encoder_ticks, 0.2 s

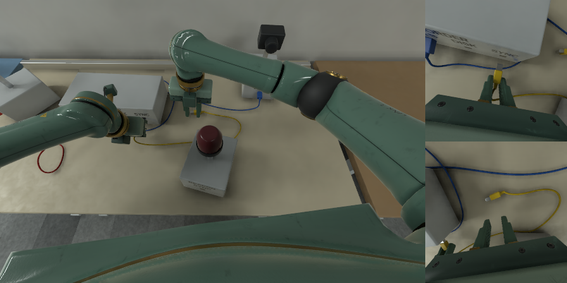R joints 74 7 -73 80 104 -117 117, 497 12 65, -1 6 -100, -18 -98 -6, 24. L joints 63 50 -77 123 72 -94 90, 459 187 41, 37 -7 -93, -18 -98 0, 14. Torso joints 294. Base. Camera 148 -8 511, 47 -6 -88, -12 -99 0
2887,2133,1218,2961,3228,720,3376,24,2767,2619,1177,3449,2868,975,3077,14,294,0,0,2048

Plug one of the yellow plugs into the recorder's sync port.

2887,2133,1219,2961,3227,720,3376,24,2759,2613,1176,3446,2832,984,3072,0,294,0,0,2048
